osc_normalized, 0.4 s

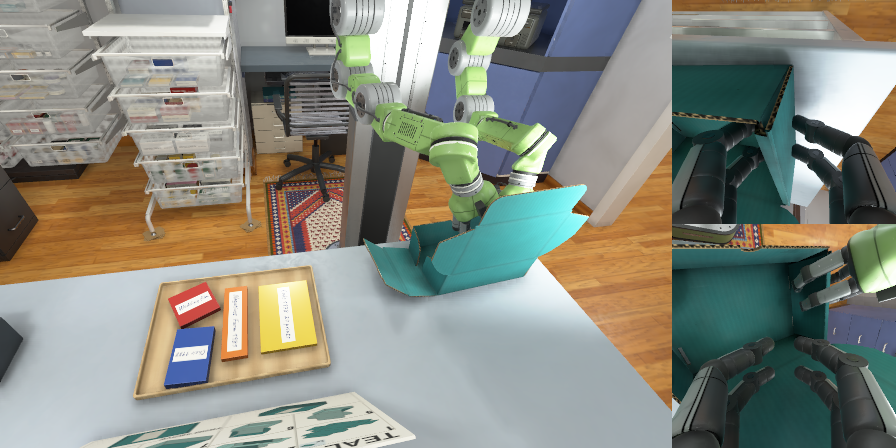R 567 19 1007, 6 53 -85, 0 85 53, 20, tips 19 -18 147, 18 18 147, -18 19 147, -18 -19 147. L 512 135 915, 40 -18 -90, 1 98 -19, 19, tips 18 14 143, 18 -21 144, -18 -16 144, -18 15 143. Base. Camera 1050 -426 1500, -74 16 -65, 17 98 5

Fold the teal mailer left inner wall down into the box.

[-0.006, 0.473, -0.070, 0.402, 0.051, -0.078, 0.93, 0.000, 0.039, 0.000, 0.000, -0.033, 0.001, 0.000, -0.037, 0.000, 0.000, 0.040, 0.001, -0.001, -0.001, 0.001, 0.000, 0.000, 0.000, 0.93, 0.000, 0.000, 0.000, 0.000, 0.000, 0.000, 0.000, 0.000, 0.000, 0.000, 0.000, 0.000, 0.000, 0.000, 0.000]
